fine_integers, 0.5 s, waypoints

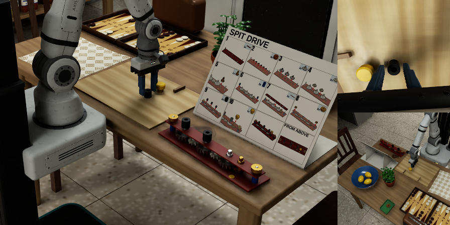R 372 -64 35, -1 0 -100, -100 8 0, 38. Base. Camera -783 -1266 920, 63 60 -50, 70 -71 3
37209,-6395,3454,21310,-22992,-6,3826,0,0,0

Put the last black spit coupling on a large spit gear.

37232,-6399,2585,21418,-22910,15,1526,-15,-1,0
